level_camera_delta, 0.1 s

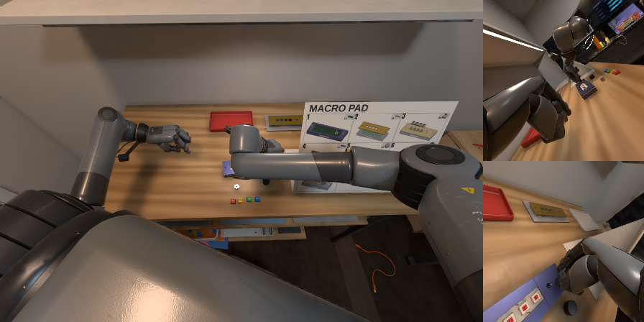R 86 554 375, 0 100 0, 84 0 54, 8, tips 17 33 123, 25 59 125, 6 57 124, -13 40 64. L -195 530 406, 53 85 6, -84 53 -10, 0, tips 23 -44 81, 23 -47 124, 6 -44 75, -13 -41 67. Head 22 56. Camera 596, 0 83 56, 100 0 0

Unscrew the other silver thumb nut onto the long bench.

R500499500500488500492t501507498i500495499m500498500r500500497 L500500500t500500500i500500500m500500501r500500500
